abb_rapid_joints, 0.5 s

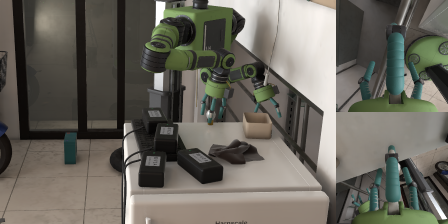R joints 78 66 -92 140 -93 89 -76, 276 -216 883, -18 0 -98, -49 -87 9, 64. L joints -30 11 -5 144 1 -84 12, 316 213 777, 48 0 -88, 0 -100 0, 102. Torso joints 710. Camera 1345 -1821 1513, -59 75 -31, 78 63 3
T_ROB_R: MoveAbsJ [77.7,65.5,-91.6,139.8,-93.1,88.5,-75.7], vmax, fine, tool0;
T_ROB_R: g_MoveTo 64.0;
T_ROB_L: MoveAbsJ [-30.5,10.8,-4.7,144.0,1.5,-84.3,11.6], vmax, fine, tool0;
T_ROB_L: g_MoveTo 102.0;
Set_torso [710.4];

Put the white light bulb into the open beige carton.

T_ROB_R: MoveAbsJ [77.5,65.6,-91.7,139.8,-93.4,88.4,-75.7], vmax, fine, tool0;
T_ROB_R: g_MoveTo 24.4;
